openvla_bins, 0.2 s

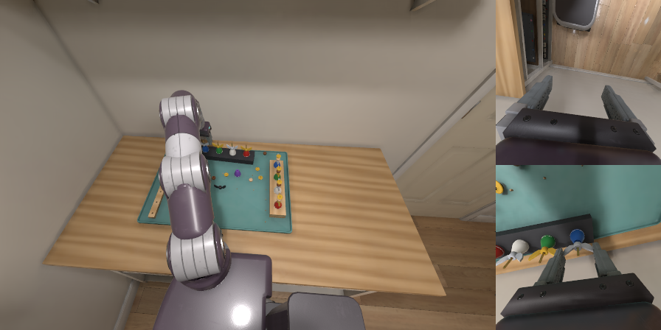R -209 -115 959, 3 44 90, -99 -12 9, 53. L -468 421 327, 0 61 79, -7 79 -61, 94. Base. Head -86 52. Camera 1592, 0 -61 -79

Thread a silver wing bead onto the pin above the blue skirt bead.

128 130 131 128 128 128 137 128 128 128 128 128 128 255 128 128 128 128 128
